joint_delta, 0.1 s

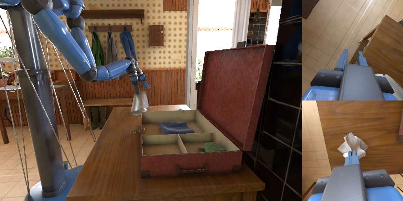R joints -48 27 78 -9 -95 40, 474 174 151, 23 2 -97, 11 -99 0, 2. L joints 23 7 103 1 -79 -1, 544 408 150, 47 18 -86, 36 -93 0, 32. Torso joints 705. Base. Camera 505 -1019 388, 5 97 -24, 100 -6 -2

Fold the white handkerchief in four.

R499501510497490499501 B500500500
